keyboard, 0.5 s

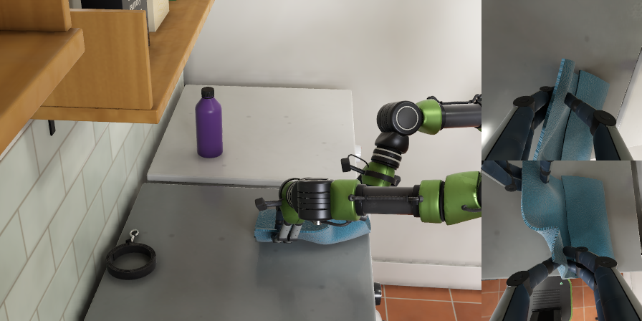R 230 883 1331, -40 91 15, 3 -15 99, 0, tips 0 -6 143, 12 10 146, -12 10 146. L 74 910 1307, -23 91 36, -13 -39 91, 0, tips 0 10 147, 12 -6 148, -12 -7 148. Camera 970, -1 49 87, 100 1 0

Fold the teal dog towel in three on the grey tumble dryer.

R> a6 f11 s14 i1 e6 j3 L> a19 r9 w4 k3 e4 j2
